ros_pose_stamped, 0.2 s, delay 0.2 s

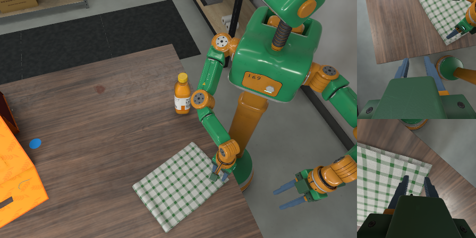R 414 -13 47, 4 0 -100, 22 97 1, 35. L 473 190 233, 28 -35 -90, -78 -63 0, 35. Camera 797 -2 1043, -47 -23 -85, -44 90 0
right_pose: {position: {x: 0.4143, y: -0.0129, z: 0.0471}, orientation: {x: 0.113, y: 0.993, z: 0.003, w: 0.021}}
right_gripper: {position: 0.0350}
left_pose: {position: {x: 0.4734, y: 0.1900, z: 0.2328}, orientation: {x: 0.879, y: -0.419, z: 0.207, w: 0.099}}
left_gripper: {position: 0.0348}

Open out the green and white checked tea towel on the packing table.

right_pose: {position: {x: 0.4112, y: -0.0121, z: 0.0178}, orientation: {x: 0.204, y: 0.979, z: 0.000, w: 0.005}}
left_pose: {position: {x: 0.4737, y: 0.1899, z: 0.2327}, orientation: {x: 0.879, y: -0.419, z: 0.206, w: 0.099}}
